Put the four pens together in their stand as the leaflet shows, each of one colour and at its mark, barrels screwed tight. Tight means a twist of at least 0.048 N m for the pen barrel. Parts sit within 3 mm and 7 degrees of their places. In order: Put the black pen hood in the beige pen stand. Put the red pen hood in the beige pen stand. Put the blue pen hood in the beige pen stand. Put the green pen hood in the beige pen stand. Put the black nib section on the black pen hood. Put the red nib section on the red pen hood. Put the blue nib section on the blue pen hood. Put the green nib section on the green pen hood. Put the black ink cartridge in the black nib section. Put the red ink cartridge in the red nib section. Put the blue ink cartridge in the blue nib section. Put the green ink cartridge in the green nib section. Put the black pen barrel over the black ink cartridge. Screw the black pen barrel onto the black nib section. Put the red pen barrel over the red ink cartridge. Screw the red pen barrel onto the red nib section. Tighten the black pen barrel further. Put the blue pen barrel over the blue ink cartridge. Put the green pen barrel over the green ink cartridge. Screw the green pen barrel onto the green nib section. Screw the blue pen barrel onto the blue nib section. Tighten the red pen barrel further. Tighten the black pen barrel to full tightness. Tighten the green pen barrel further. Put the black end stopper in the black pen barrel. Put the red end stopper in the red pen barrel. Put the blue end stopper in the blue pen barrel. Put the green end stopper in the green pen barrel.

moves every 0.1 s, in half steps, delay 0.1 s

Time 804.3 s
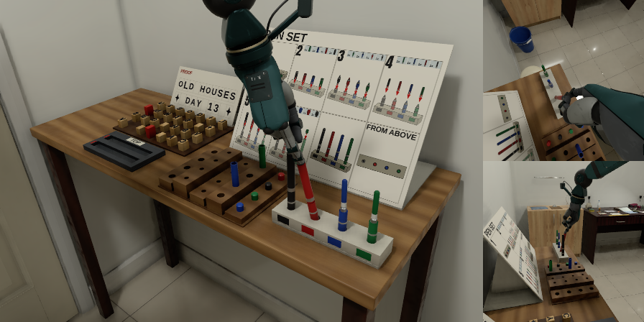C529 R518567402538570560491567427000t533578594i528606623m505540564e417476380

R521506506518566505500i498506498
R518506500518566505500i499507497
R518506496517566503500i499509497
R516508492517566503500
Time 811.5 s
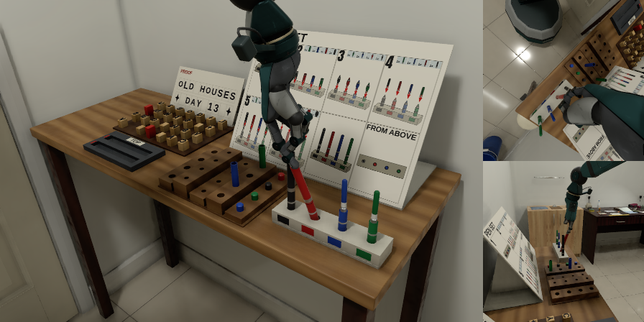C529 R525565381563565458467571561000t533578594i527612620m505540564e421480378

R490522469516554501500i507515492
R487524469515554499500
R485524469515554499500i507514493
R482526469516554501500
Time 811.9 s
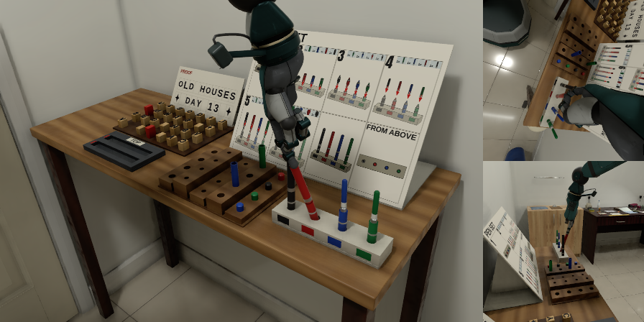C529 R522566378546571447489564576000t533578594i528614619m505540564e421480377

R488526470512544501500i507511494
R494524474505524502500i507510494
R499524476501508502500i507509495
Ri507508495
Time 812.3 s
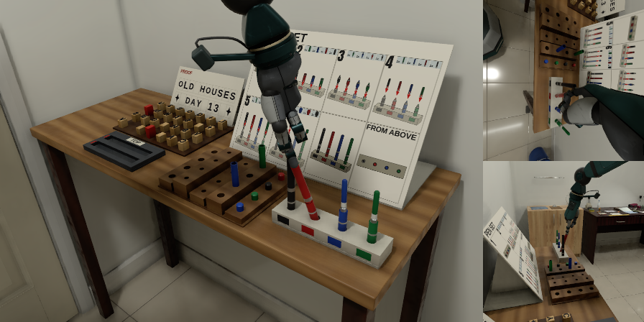C529 R518567377530576442513557581000t533578594i529616619m505540564e420479376

hold
Ri507508495
Ri506507495
hold
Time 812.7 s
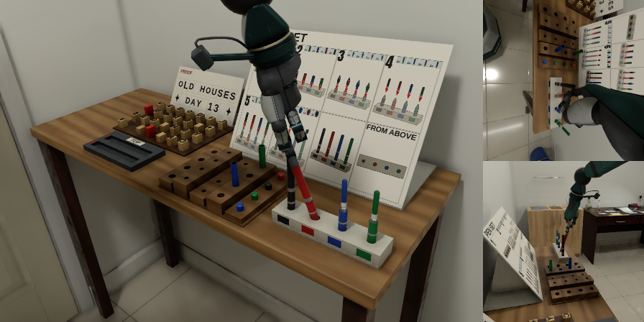C529 R518567377529576442514556581000t533578594i529614620m505540564e420479376

Ri506507496
R499522470501508502500i506506497
R491524467506528504500i506505497
R485526465512544503500i506504498
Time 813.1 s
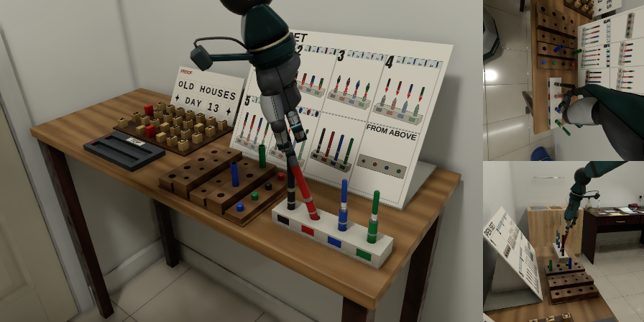C529 R517567377527577442517555582000t533578594i529613620m505540564e420479376

R482526467515552504500i506503498
R481526469515554504500i505503498
R482526471515552504500i504502499
R481524474515552504500i504503499
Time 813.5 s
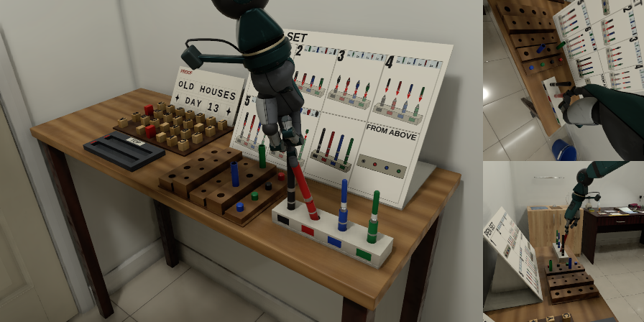C529 R513569377506584446546546576000t533578594i530613620m505540564e419477375

R480524477516552506500
R480524481516552506500i503501500
R480526485516552506500i502500500
R481526489516554506500
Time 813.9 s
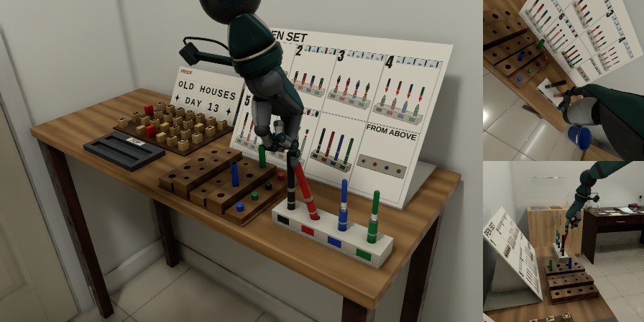C529 R508570378488590458571537559000t533578594i531614620m505540564e417476375

R480524492517554507500
R481524494517552507500i501499500
R483522497517552507500i500498501
R485522501518554509500i499497501
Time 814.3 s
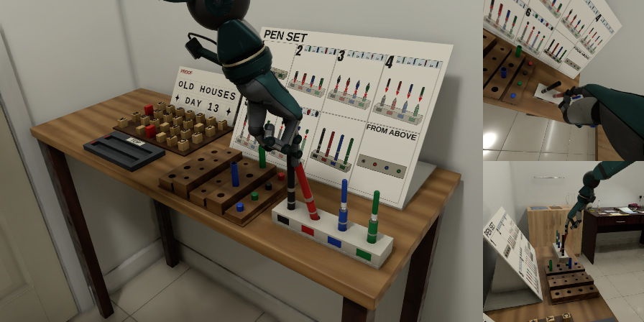C529 R504572381475595480590530530000t533578594i531613620m505540564e414473374

R487520504518554509500
R488520503513544509500i498497502
R492518497506524508500
R494518492502508508500
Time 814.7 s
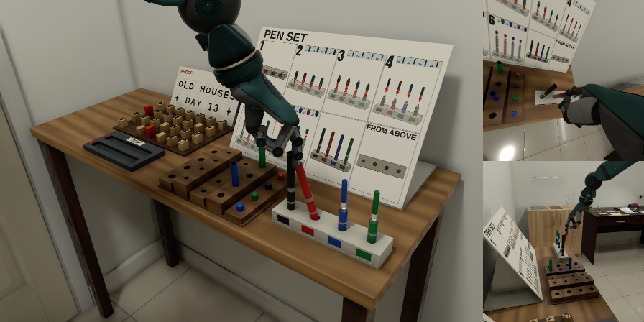C529 R503573385471596498595529507000t533578594i531613620m505540564e413473375

Ri497496502
hold
Ri496496502
hold
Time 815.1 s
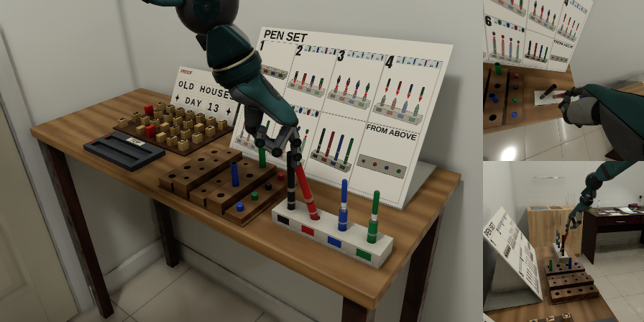C529 R503573385471596498596529507000t533578594i531612621m505540564e413472375

R496516491
hold
R496518495503512510500i497496501
R493518504510530511500
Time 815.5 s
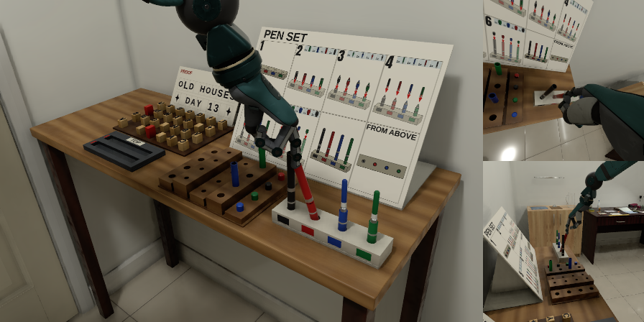C529 R503573385471596500596529505000t533578594i529611621m505540564e413472375

R491518513516546510500i497495501
R493518517518554509500i497494502
R495516518519556511500
R495514518519554511500i497494502
